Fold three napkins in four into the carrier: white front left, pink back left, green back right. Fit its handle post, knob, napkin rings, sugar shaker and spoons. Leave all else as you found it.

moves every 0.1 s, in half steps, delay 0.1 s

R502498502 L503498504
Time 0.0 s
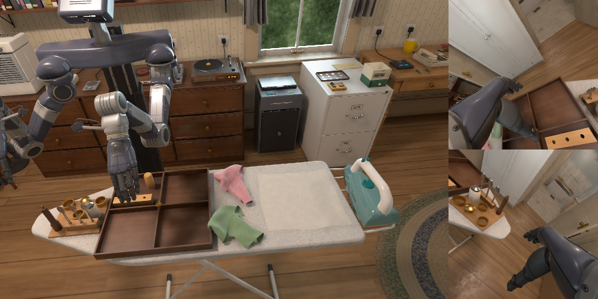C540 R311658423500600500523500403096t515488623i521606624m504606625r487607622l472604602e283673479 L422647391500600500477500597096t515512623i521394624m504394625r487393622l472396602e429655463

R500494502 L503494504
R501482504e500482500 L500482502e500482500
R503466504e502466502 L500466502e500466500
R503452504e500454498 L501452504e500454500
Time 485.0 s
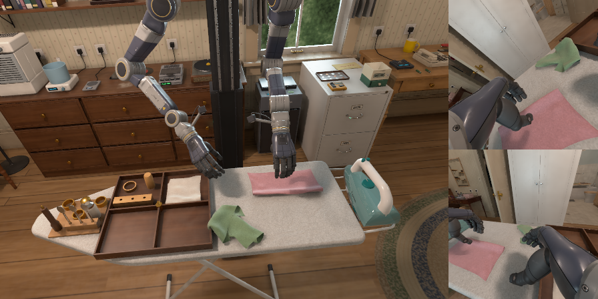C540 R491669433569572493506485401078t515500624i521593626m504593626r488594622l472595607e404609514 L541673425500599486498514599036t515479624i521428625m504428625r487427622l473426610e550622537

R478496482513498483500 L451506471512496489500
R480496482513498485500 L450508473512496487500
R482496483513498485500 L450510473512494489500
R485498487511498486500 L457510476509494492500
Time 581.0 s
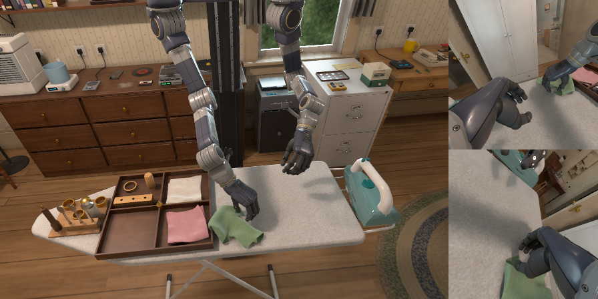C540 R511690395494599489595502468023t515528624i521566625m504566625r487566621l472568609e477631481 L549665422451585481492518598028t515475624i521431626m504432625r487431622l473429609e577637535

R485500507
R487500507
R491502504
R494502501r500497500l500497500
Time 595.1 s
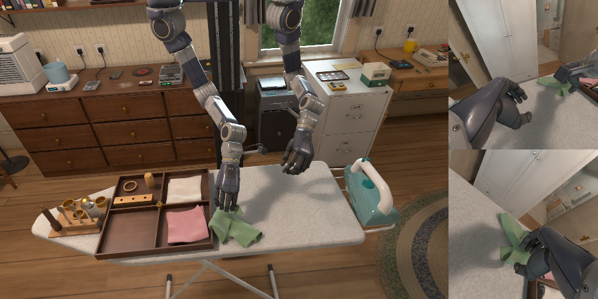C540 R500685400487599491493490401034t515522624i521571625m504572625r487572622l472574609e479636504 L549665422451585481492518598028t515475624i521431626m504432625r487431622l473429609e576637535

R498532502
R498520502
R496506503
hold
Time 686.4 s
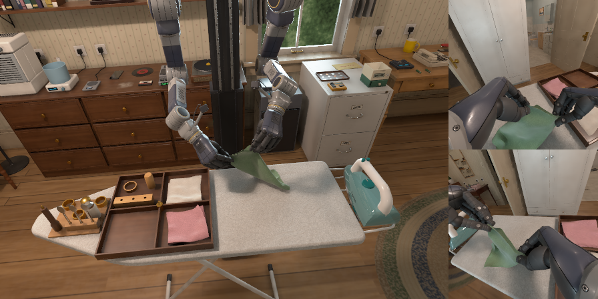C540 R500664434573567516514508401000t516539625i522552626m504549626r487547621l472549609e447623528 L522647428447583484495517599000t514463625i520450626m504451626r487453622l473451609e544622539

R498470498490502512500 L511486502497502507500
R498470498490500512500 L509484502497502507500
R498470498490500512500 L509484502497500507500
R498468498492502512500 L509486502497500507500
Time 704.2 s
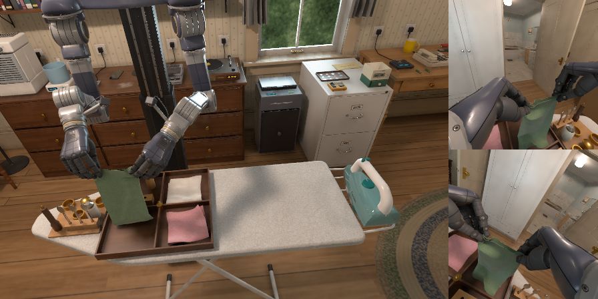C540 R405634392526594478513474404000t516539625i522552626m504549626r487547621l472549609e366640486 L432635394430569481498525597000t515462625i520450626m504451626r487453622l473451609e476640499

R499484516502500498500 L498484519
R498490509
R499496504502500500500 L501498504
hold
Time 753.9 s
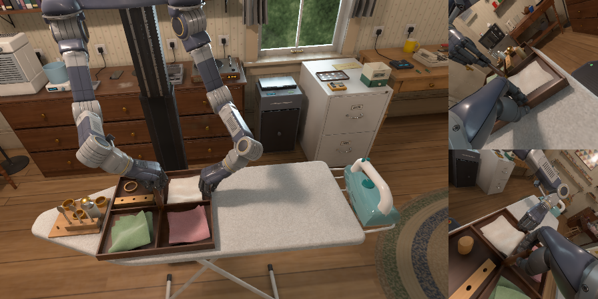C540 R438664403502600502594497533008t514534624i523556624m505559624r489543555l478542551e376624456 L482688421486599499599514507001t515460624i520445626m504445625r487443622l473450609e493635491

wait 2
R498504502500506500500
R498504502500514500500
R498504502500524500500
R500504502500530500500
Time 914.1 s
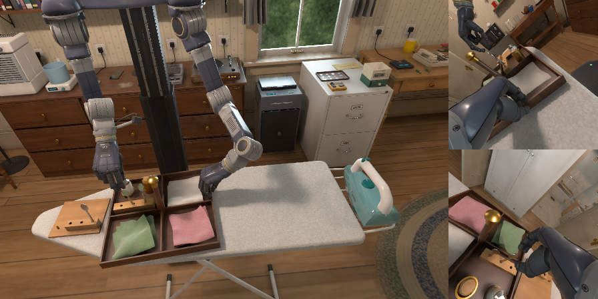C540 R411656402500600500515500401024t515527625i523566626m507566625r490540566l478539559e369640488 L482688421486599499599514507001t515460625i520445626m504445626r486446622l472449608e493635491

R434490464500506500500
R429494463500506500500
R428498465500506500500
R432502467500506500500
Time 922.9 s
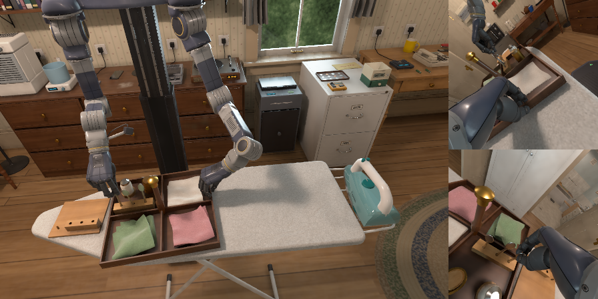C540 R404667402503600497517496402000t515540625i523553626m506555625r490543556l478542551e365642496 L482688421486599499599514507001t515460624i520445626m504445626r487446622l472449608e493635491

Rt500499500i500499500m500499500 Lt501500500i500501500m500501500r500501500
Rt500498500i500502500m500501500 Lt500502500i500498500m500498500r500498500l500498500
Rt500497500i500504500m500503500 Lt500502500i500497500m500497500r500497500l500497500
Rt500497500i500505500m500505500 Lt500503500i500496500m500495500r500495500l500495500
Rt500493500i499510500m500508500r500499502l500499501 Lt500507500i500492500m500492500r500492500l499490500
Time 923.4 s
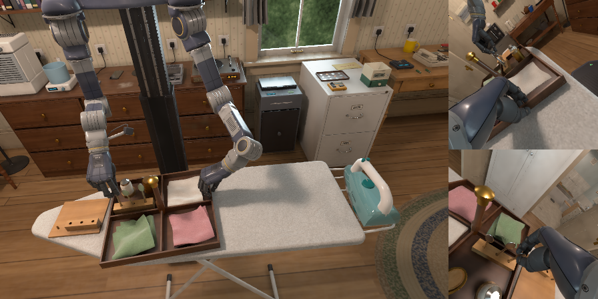C540 R404667402503600497517497402004t515537625i524555626m506557625r490543556l478542551e365642496 L482688421486599499599514507006t515463625i521442626m504443626r487444622l472447608e493635491

Rt500490500i500512500m500510500r500496503l500498505 Lt500509500i500492500m500493500r501492499l500490501
Ri500508499m500506500r500499505l500499504 Lt500507500i500495499r501493499l499492501
Rr500499504l501498504 Ll500493500
Rr500500507l501499504
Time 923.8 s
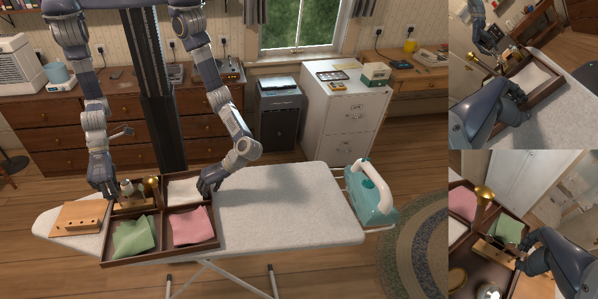C540 R404667402503600497517496402023t515528625i524566626m506566625r490541560l478540555e365642496 L482688421486599499599514507022t515472625i521435626m504435626r488435621l472436609e493635491

Rr500499505l501499504 Ll501497500
Rr500500504
hold
Rl500500501
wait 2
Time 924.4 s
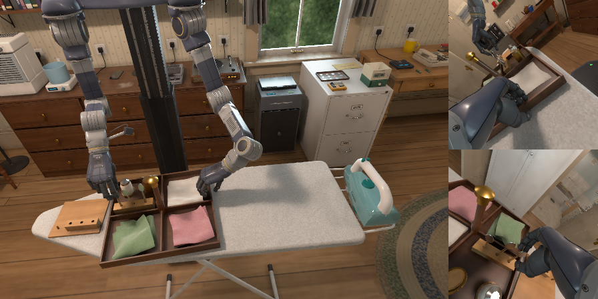C540 R404667402503600497517496402024t515527625i524566625m506566625r490541566l479539560e365642496 L482688421486599499599514507023t515472625i521434625m504435626r488434621l473432609e493635491

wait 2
R500472502 L498474502
R498446502 L501448504
R495438503 L505442505
R491446506 L505448507
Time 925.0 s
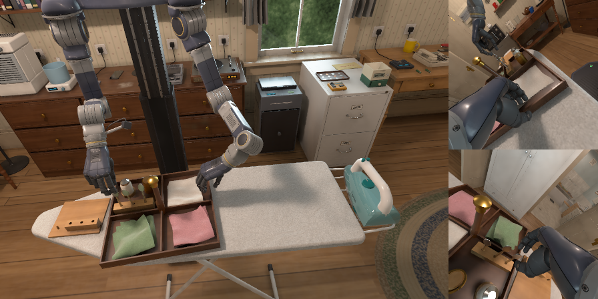C540 R404659402504600497517496402024t515527625i524566625m506566625r490541566l479539560e366641494 L482681421487599498599514507023t515472625i521434625m504435626r488434621l473432609e493635492

R493466505 L503468505
hold
hold
hold
hold
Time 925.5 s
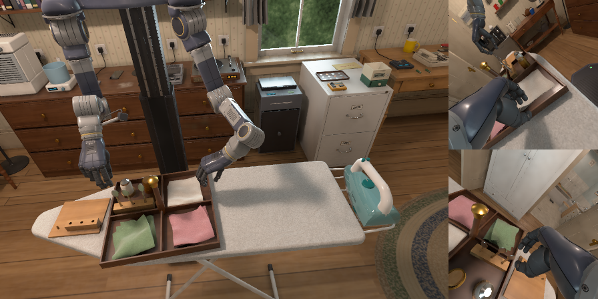C540 R403654403503600497517496402024t515527625i524566625m506566625r490541566l479539560e366641492 L483676422486599499599514507023t515472625i521434625m504435626r488434621l473432609e493635492

R489492504t500497499i500504500m500504500 L501486506500494500500t500503500i500497500m500497500r500497500l500497500
R479484508t500488499i500512500m500512500 L504474509502488498500t500511500i500489500m500488500r500489500l500488500
R468476512502502502500t500480500i500520500m500520500 L506464511501482496500t500519500i500481500m501485500r500485501l499480500
R462470514503504504500t500475500i500525500m500525500 L507456513501476496500t500525500i500475500m501480501r500479501l499476498
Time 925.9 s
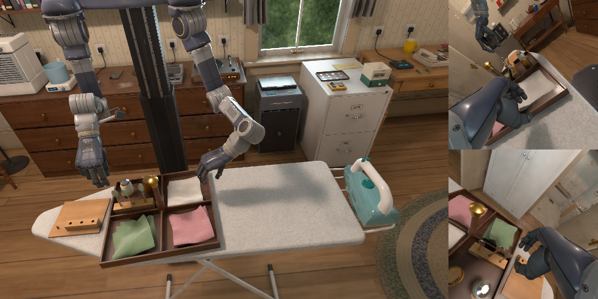C540 R401652404503600497517497401038t515521624i524574625m506574625r490541566l479539560e366641492 L484672423488599499598513514035t515478625i521428626m504428626r488427621l473425610e493635493

R460466514t500474500i500526500m500526500 L507454515501474496500t500527499i500474500m500478501r500478501l500477494
R458470514502502502500t500479498m500521500 L505456515501476496500t500523498i500478498m500474499r500476500l500484493
R460476514503504504500 L507458513503474493500r500484499l500490495
R464480513503504504500i500504499 L504462511503474493500r500490499
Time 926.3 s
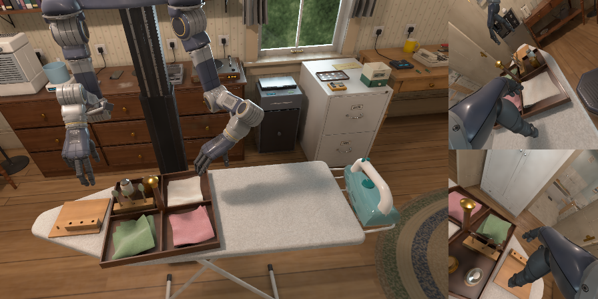C540 R392645406501600499514499401096t515491624i524603625m506604626r490541566l479539560e366641491 L486663425492600497594509532096t515509624i521397625m504400626r488399623l472399604e490638498

R464484513 L502468510502474498500
R464488513 L500472510502474500500
R466492515500502500500 L500472510502474498500
R466492515 L500472510502474498500
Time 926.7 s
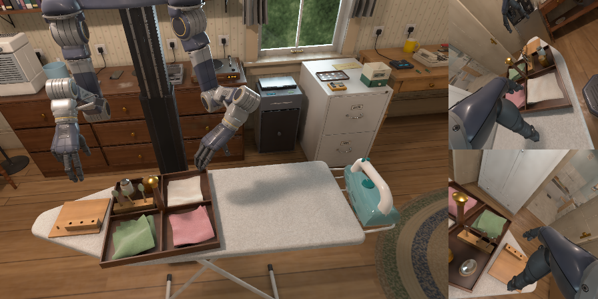C540 R384642409500600500513500401096t515488623i524606624m506606625r490541566l479539560e365641491 L486656427495600498586506551096t515512623i521398625m504394625r487393622l472396602e486639501

R466492513 L500472508502474500500
R468492512500502500500 L500472508502476500500
R468494512 L500474508502476498500
R468494512 L500476508502474498500
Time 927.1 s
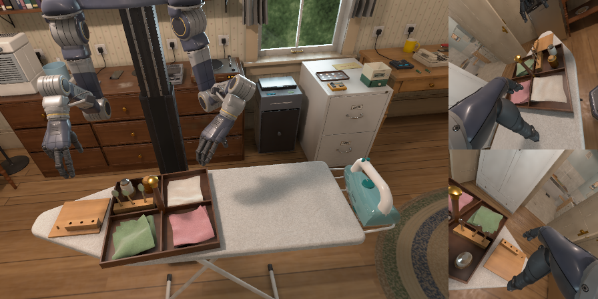C540 R377640411500600500511499401096t515488623i524606624m506606625r490541566l479539560e365641493 L487650429496600498574504567096t515512623i521398625m504394625r487393622l472396602e484640503

R468494512500502500500 L498476509500474500500
R470492512 L500476510500474500500
R472494512 L500478510502474498500
R472496512502502500500 L500480508502474498500
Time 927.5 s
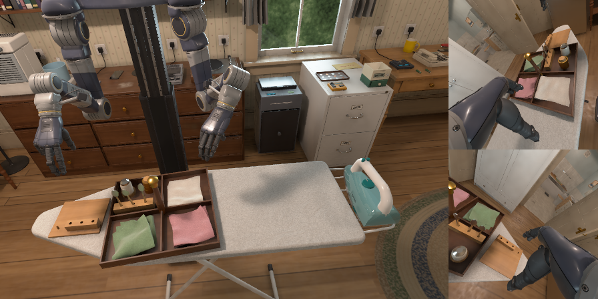C540 R370639413500600499510499401096t515488623i524606624m506606625r490541566l479539560e364641494 L487645430497600498559503581096t515512623i521398625m504394625r487393622l472396602e481641505

R472496512 L499482506502474498500
R472494512 L499484506502474500500
R472496514 L499486506502474500500
R472496512500502502500 L499488506502474498500
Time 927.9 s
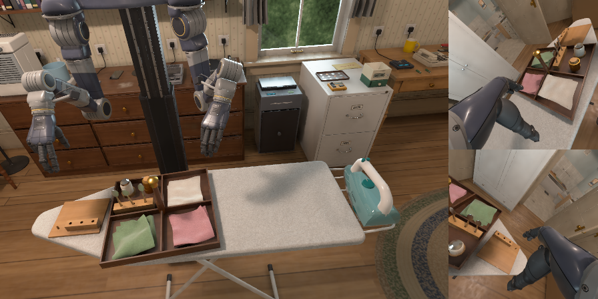C540 R364638416501600500510500400096t515488623i524606624m506606625r490541566l479539560e364641495 L487641431498600499542502591096t515512623i521398625m504394625r487393622l472396602e479641506

R476498511 L499490506502474498500
R475498509498502500500 L499492506502476500500
R479498508 L499494504500480500500
R487498507 L498496502500486498500
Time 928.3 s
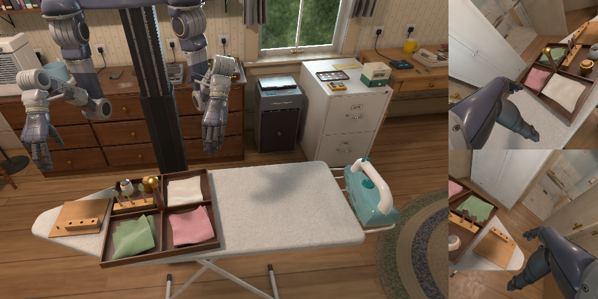C540 R358638417500600500508500400096t515488623i524606624m506606625r490541566l479539560e364642495 L487639432499600500523500597096t515512623i521398625m504394625r487393622l472396602e476641507

R495500505
L500500502500498500500
L501500504
hold
hold
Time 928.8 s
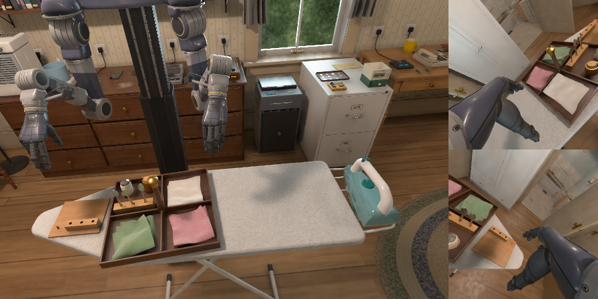C540 R357638418500600500508500400096t515488623i524606624m506606625r490541566l479539560e364642496 L487639432500600500519500598096t515512623i521398625m504394625r487393622l472396602e475642508

hold
hold
hold
hold
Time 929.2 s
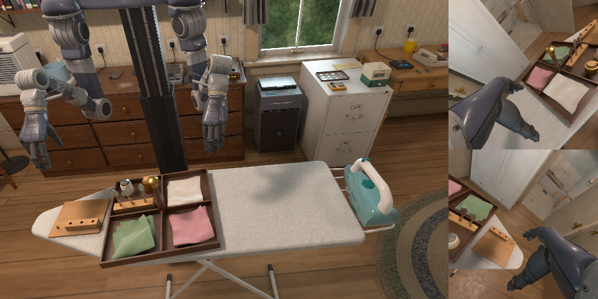C540 R357638418500600500508500400096t515488623i524606624m506606625r490541566l479539560e364642496 L487639433500600500519500598096t515512623i521398625m504394625r487393622l472396602e475642508

R500498502
hold
hold
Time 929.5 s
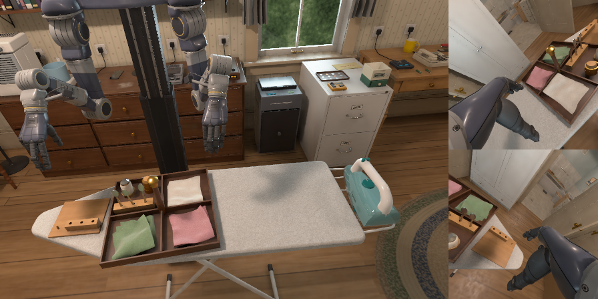C540 R357638418500600500508500400096t515488623i524606624m506606625r490541566l479539560e364642496 L487639433500600500519500598096t515512623i521398625m504394625r487393622l472396602e475642508

hold
hold
hold
hold
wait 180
done
